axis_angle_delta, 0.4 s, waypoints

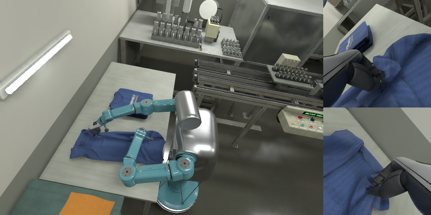R 734 -30 39, 0 0 -100, 98 20 0, 1, tips 15 35 126, 21 51 126, 3 51 125. L 386 -72 41, -1 0 -100, -19 98 0, 0, tips 14 -38 125, 21 -50 126, 4 -50 124. Base. Camera 267 682 1219, 1 -69 -73, -98 -15 13

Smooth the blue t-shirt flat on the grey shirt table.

right position: 0.2 0.0 -0.6; rotation: 0.06 -0.03 -1.00 0.3; gripper: 0.0; thumb: 0.4 3.4 -1.5; index: -0.2 -2.1 -1.0; middle: 0.1 -1.0 -0.5
left position: 0.1 0.4 -0.6; rotation: -0.16 -0.61 -0.77 0.6; thumb: 0.4 -3.1 -1.5; index: -0.3 2.1 -1.0; middle: 0.1 0.8 -0.5
base: -0.1 0.0 0.0
